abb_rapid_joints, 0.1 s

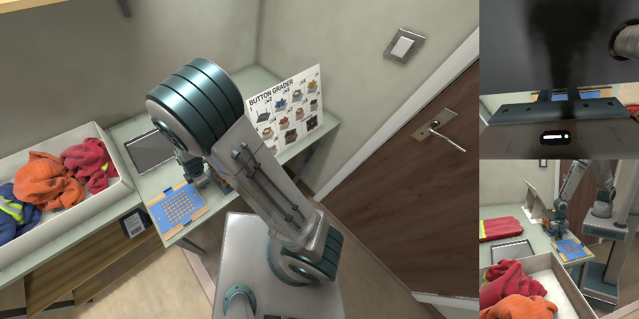R joints -67 36 -13 122 18 24 87, 293 350 15, 0 0 -100, -73 -68 0, 25. Torso joints 505. Base. Head 6 57. Camera -7 158 703, 54 5 -84, 10 -100 0
MoveAbsJ [-67.3,35.6,-13.0,122.0,18.2,24.3,87.0], vmax, fine, tool0;
g_MoveTo 25.1;
Set_torso [505.1];
Set_base [0.0,0.0,0.0];
Set_head [5.7,57.3];

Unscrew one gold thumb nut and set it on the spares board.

MoveAbsJ [-66.9,36.3,-12.6,122.0,18.5,23.5,86.7], vmax, fine, tool0;
g_MoveTo 0.1;
